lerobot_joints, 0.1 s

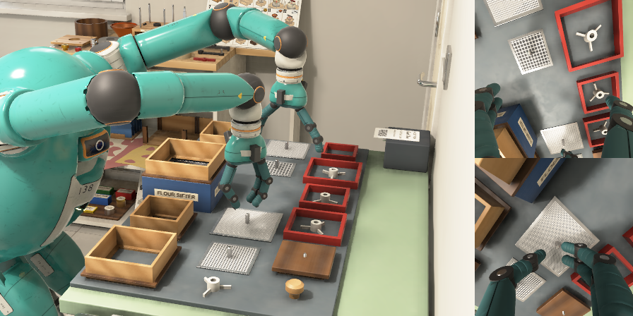R joints 133 56 -97 93 111 -79 17, 534 -103 69, 0 0 -100, 71 71 0, 24, tips 0 -21 145, 12 20 146, -12 20 146. L joints 131 56 -90 81 -69 89 32, 575 133 117, 0 -1 -100, 94 -34 0, 126, tips 0 87 138, 12 -85 139, -12 -86 139. Torso joints 380. Base. Camera 832 -1354 688, -23 90 -38, 97 25 1
{"right_j1.pos": 132.8, "right_j2.pos": 55.5, "right_j3.pos": -97.1, "right_j4.pos": 93.2, "right_j5.pos": 110.6, "right_j6.pos": -79.1, "right_j7.pos": 16.6, "right_grip.pos": 19, "right_thumb_x.pos": 0.0, "right_thumb_y.pos": -21.1, "right_thumb_z.pos": 145.5, "right_index_x.pos": 11.5, "right_index_y.pos": 19.5, "right_index_z.pos": 146.4, "right_middle_x.pos": -11.5, "right_middle_y.pos": 19.8, "right_middle_z.pos": 146.5, "left_j1.pos": 131.3, "left_j2.pos": 55.9, "left_j3.pos": -90.2, "left_j4.pos": 80.6, "left_j5.pos": -69.4, "left_j6.pos": 89.1, "left_j7.pos": 31.9, "left_grip.pos": 100, "left_thumb_x.pos": 0.0, "left_thumb_y.pos": 86.7, "left_thumb_z.pos": 138.2, "left_index_x.pos": 11.5, "left_index_y.pos": -85.5, "left_index_z.pos": 139.1, "left_middle_x.pos": -11.5, "left_middle_y.pos": -85.6, "left_middle_z.pos": 139.2, "t1.pos": 379.9, "forward.pos": 0.0, "left.pos": 0.0, "turn_left.pos": 0.0}

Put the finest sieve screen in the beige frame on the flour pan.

{"right_j1.pos": 132.8, "right_j2.pos": 55.5, "right_j3.pos": -97.1, "right_j4.pos": 93.1, "right_j5.pos": 110.7, "right_j6.pos": -79.1, "right_j7.pos": 16.5, "right_grip.pos": 19, "right_thumb_x.pos": 0.0, "right_thumb_y.pos": -21.3, "right_thumb_z.pos": 145.9, "right_index_x.pos": 11.5, "right_index_y.pos": 20.5, "right_index_z.pos": 146.4, "right_middle_x.pos": -11.5, "right_middle_y.pos": 20.5, "right_middle_z.pos": 146.5, "left_j1.pos": 127.9, "left_j2.pos": 53.6, "left_j3.pos": -90.4, "left_j4.pos": 70.5, "left_j5.pos": -71.8, "left_j6.pos": 88.9, "left_j7.pos": 19.5, "left_grip.pos": 100, "left_thumb_x.pos": 0.0, "left_thumb_y.pos": 86.8, "left_thumb_z.pos": 138.6, "left_index_x.pos": 11.5, "left_index_y.pos": -85.0, "left_index_z.pos": 139.7, "left_middle_x.pos": -11.5, "left_middle_y.pos": -85.7, "left_middle_z.pos": 139.1, "t1.pos": 379.9, "forward.pos": 0.0, "left.pos": 0.0, "turn_left.pos": 0.0}
